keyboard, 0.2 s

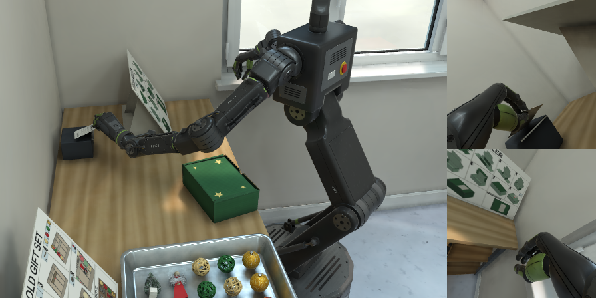R 98 838 2053, -13 99 4, -95 -14 29, 6, tips 14 36 125, 21 57 125, 4 58 125, -13 58 122, -28 60 110. L -435 873 1640, -68 47 56, 36 88 -30, 0, tips 16 -40 124, 23 -51 124, 6 -50 123, -10 -43 56, -22 -42 51. Base. Camera 1791, 1 51 86, 100 -2 0

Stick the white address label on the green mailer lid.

R> x1 L> d4 r18 s4
